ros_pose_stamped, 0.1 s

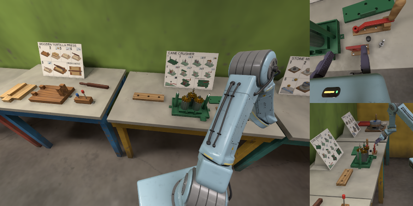R 398 -432 128, 75 -23 -62, -29 -96 0, 72. Base. Camera 19 166 696, 69 -16 -71, -22 -97 0
pose: {position: {x: 0.3981, y: -0.4324, z: 0.1281}, orientation: {x: 0.892, y: -0.130, z: 0.428, w: 0.065}}
gripper: {position: 0.0720}
base: {forward: 0.0000, left: 0.0000, turn_left: 0.000}

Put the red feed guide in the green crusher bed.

pose: {position: {x: 0.3892, y: -0.4418, z: 0.1236}, orientation: {x: 0.887, y: -0.148, z: 0.432, w: 0.075}}
